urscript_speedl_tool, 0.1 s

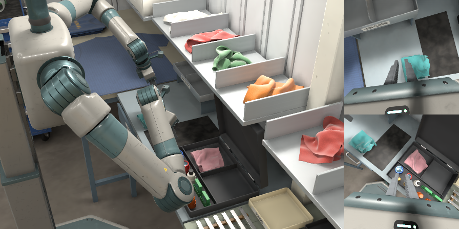R -27 1021 1294, 26 91 33, 78 0 -63, 22. L -92 1071 1686, 29 95 15, 28 7 -96, 22. Base. Camera 1191, -1 58 82, 100 2 0

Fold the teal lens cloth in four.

speedl(in_tool([0.000, 0.000, 0.000, 0.00, 0.00, 0.00]), a=5) # right
rq_move(212) # right
speedl(in_tool([0.013, -0.036, -0.004, -0.06, 0.08, -0.01]), a=5) # left
rq_move(212) # left
set_base([0.000, 0.000, 0.00])
